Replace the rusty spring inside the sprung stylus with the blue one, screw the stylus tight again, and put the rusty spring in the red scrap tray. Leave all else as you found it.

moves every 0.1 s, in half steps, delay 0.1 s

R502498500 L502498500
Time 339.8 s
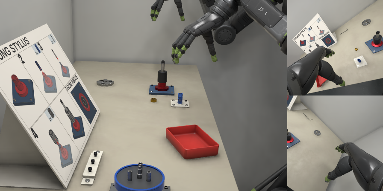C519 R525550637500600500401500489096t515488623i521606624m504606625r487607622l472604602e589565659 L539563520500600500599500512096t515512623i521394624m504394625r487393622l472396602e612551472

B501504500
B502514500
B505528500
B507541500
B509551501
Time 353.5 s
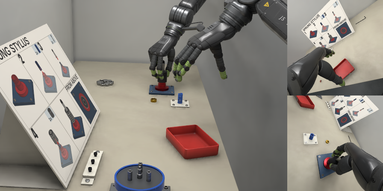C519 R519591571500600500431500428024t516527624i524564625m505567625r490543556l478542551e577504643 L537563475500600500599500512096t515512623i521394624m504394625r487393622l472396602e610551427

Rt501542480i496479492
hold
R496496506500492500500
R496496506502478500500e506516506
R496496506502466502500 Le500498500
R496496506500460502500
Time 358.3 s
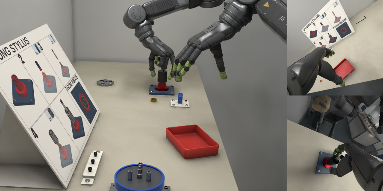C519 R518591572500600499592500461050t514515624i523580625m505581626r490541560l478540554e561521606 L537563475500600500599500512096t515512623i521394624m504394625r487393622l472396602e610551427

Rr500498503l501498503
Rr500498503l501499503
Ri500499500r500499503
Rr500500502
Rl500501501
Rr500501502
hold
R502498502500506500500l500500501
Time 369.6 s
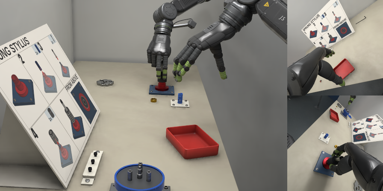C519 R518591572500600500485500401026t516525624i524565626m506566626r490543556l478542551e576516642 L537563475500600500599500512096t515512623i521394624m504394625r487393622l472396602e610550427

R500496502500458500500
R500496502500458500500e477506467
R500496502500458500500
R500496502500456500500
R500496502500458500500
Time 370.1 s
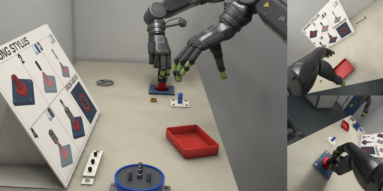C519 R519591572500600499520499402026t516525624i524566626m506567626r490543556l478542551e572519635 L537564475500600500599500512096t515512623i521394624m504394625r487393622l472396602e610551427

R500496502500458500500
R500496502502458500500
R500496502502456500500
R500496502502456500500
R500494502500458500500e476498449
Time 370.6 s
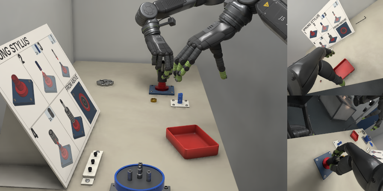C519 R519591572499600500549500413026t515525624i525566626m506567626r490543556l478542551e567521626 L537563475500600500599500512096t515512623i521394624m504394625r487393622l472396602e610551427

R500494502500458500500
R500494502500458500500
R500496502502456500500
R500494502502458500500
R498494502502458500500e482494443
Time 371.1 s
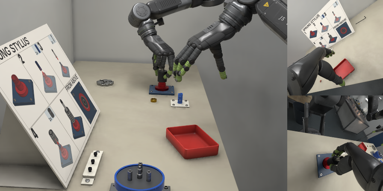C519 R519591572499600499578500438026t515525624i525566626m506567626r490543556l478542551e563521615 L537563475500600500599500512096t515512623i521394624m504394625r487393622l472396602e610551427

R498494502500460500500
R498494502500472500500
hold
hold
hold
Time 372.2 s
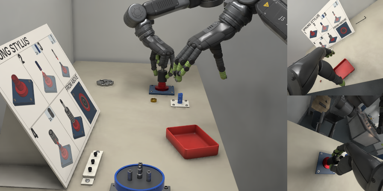C519 R518590572500600499592500460030t516524624i525569626m506570627r490543556l478542551e561521607 L536563475500600500599500512096t515512623i521394624m504394625r487393622l472396602e610551427

Rt500492500i499509499m500508499r500498504l500499503
Rt500492500i499512499m500510499r500499503
Ri499508500m500507500r500498507l501498506
R504498500i499502500m500502500r500500504l500499504
Rm500499500r500500504l500500503
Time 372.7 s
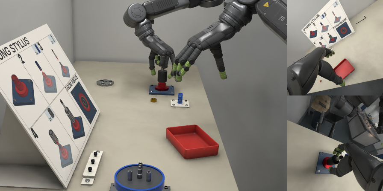C519 R518590572500600499592500460049t515516624i524580625m506580625r490541561l478540555e561521607 L536563475500600500599500512096t515512623i521394624m504394625r487393622l472396602e610551427

Rr500500502l500500502
Rr500500502
hold
Rr500499501l501500501
Rr500499501
hold
R502498500500502500500r500500501l500500501
R502498500500510500500r500500501
R502498502500520500500
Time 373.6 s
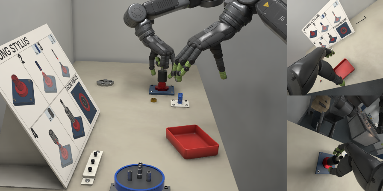C519 R518590572500600499592500460049t515515624i523579625m506579625r490540565l479540559e561521607 L537563475500600500599500512096t515512623i521394624m504394625r487393622l472396602e610551427

R502498502500536500500
R502498502500548500500e514496551
R504498502500564500500
R504496502500574500500
R504496500498578500500e531492583
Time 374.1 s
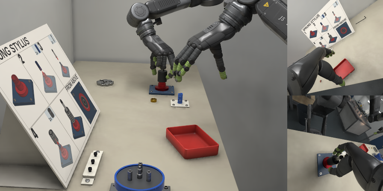C519 R518590572500600500575500434049t515515624i523579625m506579625r490540566l479540560e563520616 L536563475500600500599500512096t515512623i521394624m504394625r487393622l472396602e610551427

R502496500498580500500
R502498500498580500500
R502498500500580500500
R502498500500580500500e536478561
R502496500500580500500
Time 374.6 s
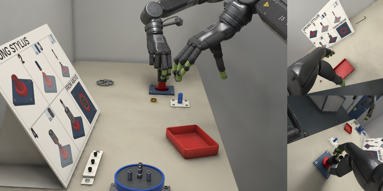C519 R518590572500600500521500402049t515515624i523579625m506579625r490540566l479540560e571518635 L537563475500600500599500512096t515512623i521394624m504394625r487393622l472396602e610551427

R502498500498580502500
R502498500500578502500e519458531
R502498500500570500500
R502496498500562500500
R502496498498556500500
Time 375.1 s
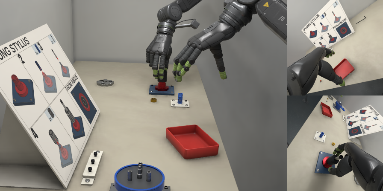C519 R518590572500600501464501407049t515515624i523579625m506579625r490540566l479540560e577510644 L537563475500600500599500512096t515512623i521394624m504394625r487393622l472396602e610551427

R502496498498552500500e492452488
R504498498498548500500e498484498
R504498498500548500500
R502500500500556500500e510538512
R500498500500568500500
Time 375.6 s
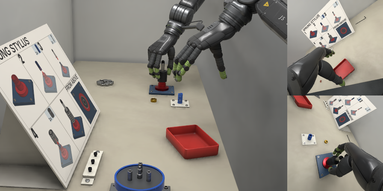C519 R518590572501600500426500433049t515515624i523579625m506579625r490540566l479540560e577503643 L536563475500600500599500512096t515512623i521394624m504394625r487393622l472396602e610550427

R500498500500578500500
R498496500500580502500
R498496500500580502500e477524469
R500496498500580500500
R502498498500582500500
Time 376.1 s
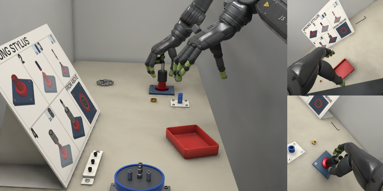C519 R518590572500600499402500479049t515515624i523579625m506579625r490540566l479540560e576511642 L537563475500600500599500512096t515512623i521394624m504394625r487393622l472396602e610550427

R502498498502580500500
R502498500502580500500e464516439
R502498500500580498500
R504498500500582498500
R504500500500582498500e470508435
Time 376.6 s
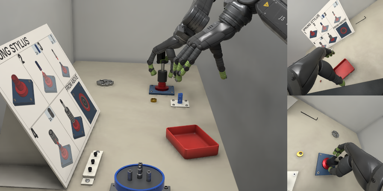C519 R518590573499600499413500549049t515515624i523579625m506579625r490540566l479540560e569516630 L536563475500600500599500512096t515512623i521394624m504394625r487393622l472396602e610551427

R502498498502580498500
R502498500502580498500
R502496500500574498500e484518445
R502498500500564500500
R502496500500552500500
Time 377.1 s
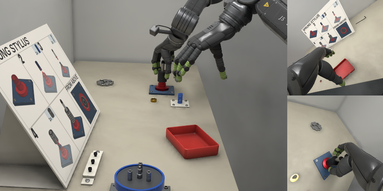C519 R518590573500600499455501589049t515515624i523579625m506579625r490540566l479540560e563519616 L537563475500600500599500512096t515512623i521394624m504394625r487393622l472396602e610551427

R504500500500540500500
R502498500500526500500
R502498502
hold
hold
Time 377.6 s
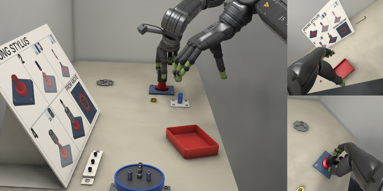C519 R518590572500600499489501599049t515515624i523579625m506579625r490540566l479540560e562522611 L537563475500600500599500512096t515512623i521394624m504394625r487393622l472396602e610551427

hold
R502500500
R502502500
hold
hold
hold
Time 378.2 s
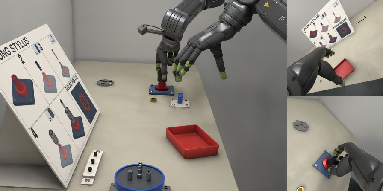C519 R518591572500600499489501599049t515515624i523579625m506579625r490540566l479540560e562522611 L537563475500600500599500512096t515512623i521394624m504394625r487393622l472396602e610551427

Rt500503500i500497500m500497500
Rt500505500i500495500m500495500
Rm500495500
Rt500504500i500495500m500495500
Rt500504500i500495500m500495500
Rt500504500i500495500m500495500
Rt500504500i500495500m500495500
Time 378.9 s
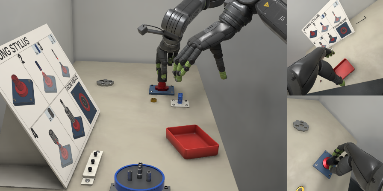C519 R518591572500600499489501599036t515521624i523572625m506572625r490540566l479540560e562522611 L537563475500600500599500512096t515512623i521394624m504394625r487393622l472396602e610551427

Rt500504500i500495500m500495500
Rt500504500i500495500m500499500
Rt500503499i500499499m500498499
Rt500511498i499496499m500495498r500500498l500500498
Rt501518495i499492497m500491496r500500497
Rt501520494i499490497m500490496l501500497
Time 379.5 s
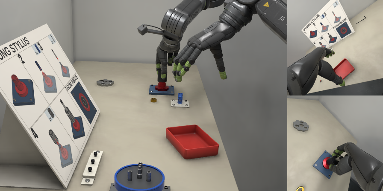C519 R518591572500600499489501599028t515525624i523567625m506568625r490541565l478540559e562522611 L537563475500600500599500512096t515512623i521394624m504394625r487393622l472396602e610551427

Ri499489497m500489496r500500497
Rr500500497l501501498
Rt501519495l500500498
Rr500500497l500500498
hold
R500498500500492500500i499491498r500501497l500501498
R500498500500476500500
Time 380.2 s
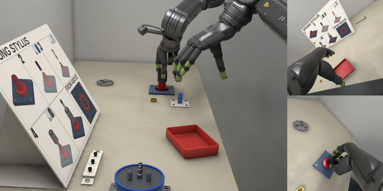C519 R518591572500600499489501599026t516525624i524566625m506567625r490540560l479540554e562522611 L537563475500600500599500512096t515512623i521394624m504394625r487393622l472396602e610551427

R500496502500464500500e503486522
R502496502500458500500r500501498l500501498
R500498502500456500500
R502498500500456502500
R502496500500456502500t502520495r499501499e507484528
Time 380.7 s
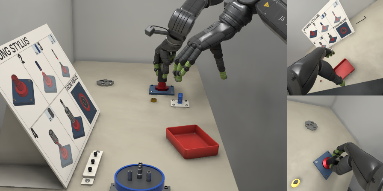C519 R518591572501600500463501593026t515525624i524566625m506567625r490542557l478541552e563520615 L537563475500600500599500512096t515512623i521394624m504394625r487393622l472396602e610551427

R502496500500458500500
R502496500500458500500
R502498502500458500500
R502498502500458500500
R500498502500458500500e511482530
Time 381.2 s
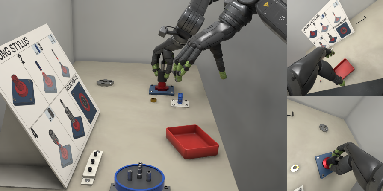C519 R518591572500600500434500575026t516525624i524566625m506567625r490542556l478542551e565517622 L536563475500600500599500512096t515512623i521394624m504394625r487393622l472396602e610551427

R500498502500458500500
R500498502500456502500
R500496502500456502500
R500496502498456500500
R500496502498458500500
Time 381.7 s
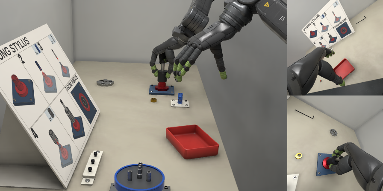C519 R518590572500600500412500547026t516525624i524566625m506566625r490543556l478542551e568514630 L537563475500600500599500512096t515512623i521394624m504394625r487393622l472396602e610551427

R502496500500458500500
R502496500500458502500
R502496500500458502500e515488525
R500496500500458502500
R500496500500458500500t501520494i498491497m499491497
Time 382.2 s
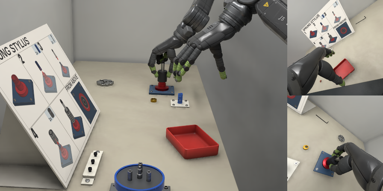C519 R518590572500600500401500515026t516525625i524566625m506566625r490543556l478542551e572512637 L536563475500600500599500512096t515512623i521394624m504394625r487393622l472396602e610551427

R500496500500456500500
R500496502498458500500
R502496502498458502500
R500496502500458502500e513484518
R500496500500456500500
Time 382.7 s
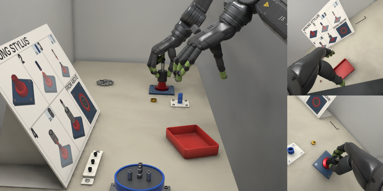C519 R518590572500600500402500480026t517525624i524566625m506566625r490543556l478542551e576510642 L537563475500600500599500512096t515512623i521394624m504394625r487393622l472396602e610551427

R500496500500456500500
R502496500500458500500
R502498500500458500500t499520494i499490497
R502498500500458500500
R502498500500458500500
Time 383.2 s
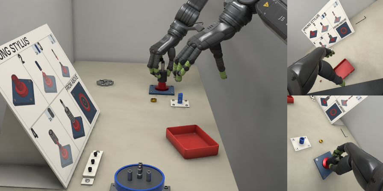C519 R518590572500600500415500448026t517525624i524567625m505566625r490543556l478542551e577506644 L536563475500600500599500512096t515512623i521394624m504394625r487393622l472396602e609551427

R502498500500458500500e498492498
R502498500500458500500e502510502
R500496500500456500500
R500496502500456500500
R502496500500456502500
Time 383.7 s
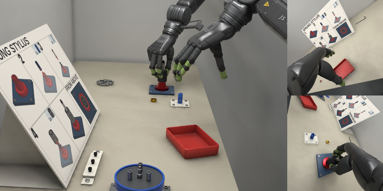C519 R518590572501600500437501422026t516526624i524566625m505566625r490543556l478542551e577505644 L536563475500600500599500512096t515512623i521394624m504394625r487393622l472396602e610550427

R502496502498456502500
R502496500500456500500
R500496500500456500500t498519494m501491497
R502496500500456500500
R502496500498456500500
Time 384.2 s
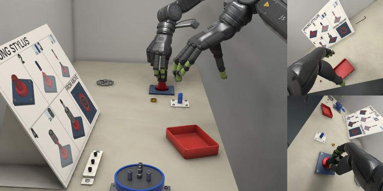C519 R518590572500600500468500405026t517526624i524567625m506566625r490543556l478542551e577513643 L537563475500600500599500512096t515512623i521394624m504394625r487393622l472396602e610550427

R502496500500456500500
R502496500500456500500
R502496500500456500500
R502496500500456500500
R502496500502458500500e477504467
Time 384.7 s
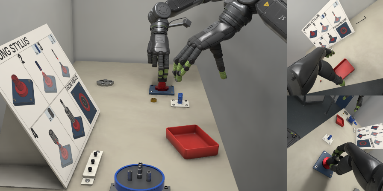C519 R518590572500600499503499400026t515526624i524567625m507567626r490543556l478542551e574518639 L536563475500600500599500512096t515512623i521394624m504394625r487393622l472396602e610550427

R502496500502456500500
R502496500502456500500
R502494502500456500500
R502496502500456500500t501519494
R502496500502456500500
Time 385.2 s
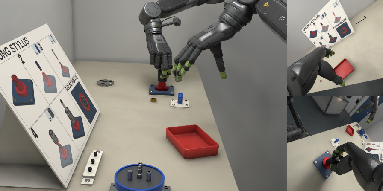C519 R518590572500600499533499406026t515526624i524567625m507567626r490543556l478542551e569520631 L537563475500600500599500512096t515512623i521394624m504394625r487393622l472396602e610551427

R502494500502456500500
R504494500502458500500e482496455
R502494502502456500500
R502494502502456500500
R502494500502456500500
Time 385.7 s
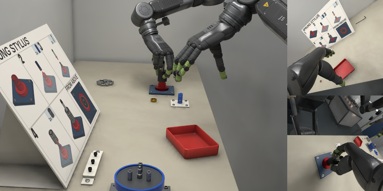C519 R519590572500600499566499425026t515526624i524567625m507567626r490543556l478542551e565521621 L536563475500600500599500512096t515512623i521394624m504394625r487393622l472396602e610551427

R502494500502458500500
R502494500502458500500e488494450
R502496502500458502500
R502494502500464502500t502518495m499489496
hold
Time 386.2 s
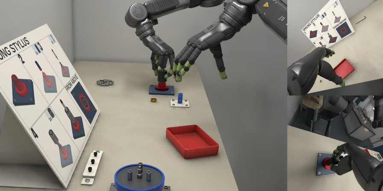C519 R519590572500600499588500452026t515526624i524567625m507567626r490543556l478542551e562521610 L536563475500600500599500512096t515512623i521394624m504394625r487393622l472396602e610551427

hold
hold
Rt501514496i498492498m500492497
Rt500505499i499497499m500497499
Rt500499500i500501500m500501500
Rt500499500m500501500
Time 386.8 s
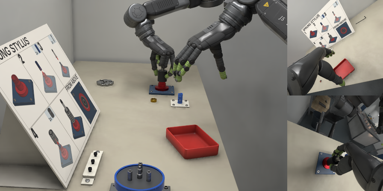C519 R519590572500600499592500460027t516526624i524567625m506567626r490543556l478542551e561521607 L537563475500600500599500512096t515512623i521394624m504394625r487393622l472396602e610551427

R502496500t500498500i500501500m500502500
Rt500498500i500502500m500502500
Rt500494500i500505500m500506499r500499501l500499501
Rt500492500i500509500m500509499r500497503l500500503
Rr500498506l500499504
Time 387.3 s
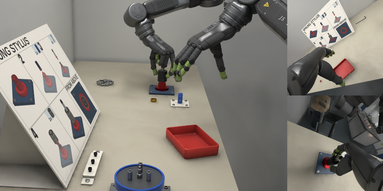C519 R518590572499600499592500460037t516521624i524572625m506573626r490542557l478541552e561521607 L537563475500600500599500512096t515512623i521394624m504394625r487393622l472396602e610551427

Rm500504500l501497504
Rl501498504
Ri499500500r500500502l501499504
Rr500500502
Rr500500502
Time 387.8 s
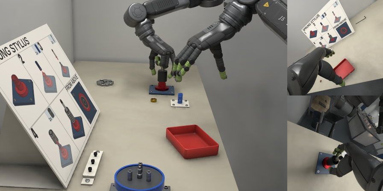C519 R518590572499600499592500460048t516516624i524579625m506579625r490540562l479539557e561521607 L537563475500600500599500512096t515512623i521394624m504394625r487393622l472396602e610551427

Rr500500502
Rr500500502l500500501
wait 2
R502498502500510500500
R502498502500522500500
R502498502500536500500e507494534
R502498502500548500500
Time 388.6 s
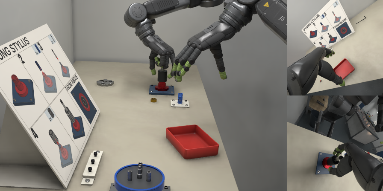C519 R518590572500600500589500454048t516516624i523578625m506579625r490540566l478539560e561521609 L536563474500600500599500512096t515512623i521394624m504394625r487393622l472396602e610551427

R502498502500562500500
R504498502500572500500
R504498500498578500500e533492583
R502496502498580500500
R502496500498580500500
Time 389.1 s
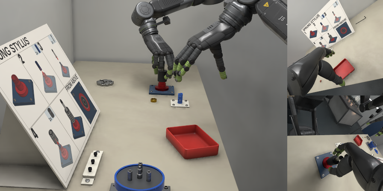C519 R518590572500600500556501417048t516516624i523578625m506579625r490540566l478539560e566520624 L537563475500600500599500512096t515512623i521394624m504394625r487393622l472396602e610551427

R502498500498580500500
R502498498498580500500e538480563
R502498500500580500500
R502496500500580500500
R502496500500578500500e523454533
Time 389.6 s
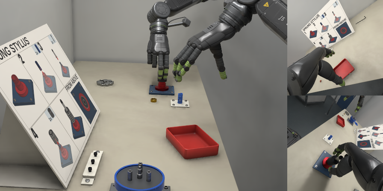C519 R518590572500600500501500400048t516516624i523578625m506579625r490540566l478539560e574515640 L537563475500600500599500512096t515512623i521394624m504394625r487393622l472396602e610551427

R502496500500572502500
R502496498500562502500
R502498498498554500500
R502498498498550498500e494454490
R504498498500550498500e498484498
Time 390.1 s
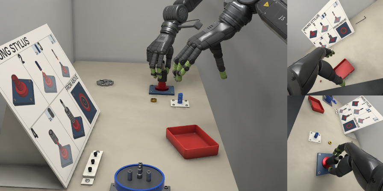C519 R518590572500600500443500418048t516516624i523578625m506579625r490540566l478539560e577504643 L537563475500600500599500512096t515512623i521394624m504394625r487393622l472396602e610550427

R504498498500548500500
R502498500500556500500
R500498502500566500500
R498496500500578500500
R498496500500582502500
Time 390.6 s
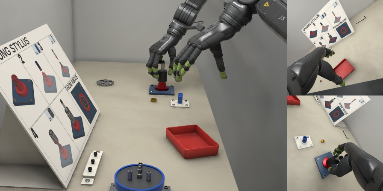C519 R518590572501600500414501449048t516516624i523578625m506579625r490540566l478539560e577505644 L537563475500600500599500512096t515512623i521394624m504394625r487393622l472396602e610550427

R500496498500582502500
R502498498500580502500
R502498498500580500500e466516451
R502500498502580500500
R502500500502580498500
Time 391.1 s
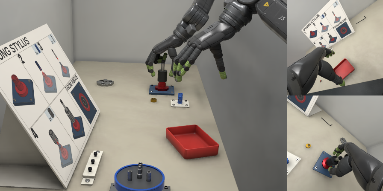C519 R518590572500600499401500512048t516516624i523578625m506579625r490540566l478539560e573513638 L536563475500600500599500512096t515512623i521394624m504394625r487393622l472396602e610550427

R502498500500580498500
R502498500500580498500e470516437
R502498500500580498500e470508433
R502498500502580500500
R502498500502578500500e478510439
